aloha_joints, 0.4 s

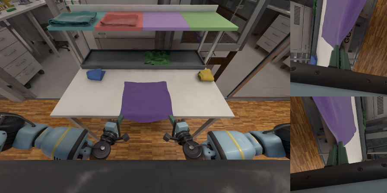R joints 78 45 -114 123 -35 -76 22, 442 -147 810, 91 20 -35, 36 0 93, 2. L joints 85 40 -122 123 -32 -80 27, 443 134 810, 91 -21 -34, -35 0 -94, 2. Torso joints 438. Base. Head 0 52. Camera 172 0 1343, 62 0 -78, 0 -100 0
[1.478, 0.699, -2.129, 2.142, -0.565, -1.396, 0.470, 0.02, 1.364, 0.783, -1.994, 2.154, -0.606, -1.321, 0.386, 0.02, 0.438, 0.000, 0.000, 0.000, -0.001, 0.899]

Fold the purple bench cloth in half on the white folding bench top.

[1.592, 0.748, -2.084, 2.253, -0.344, -1.345, 0.399, 0.00, 1.484, 0.828, -1.967, 2.269, -0.372, -1.295, 0.313, 0.00, 0.438, 0.000, 0.000, 0.000, -0.001, 0.898]
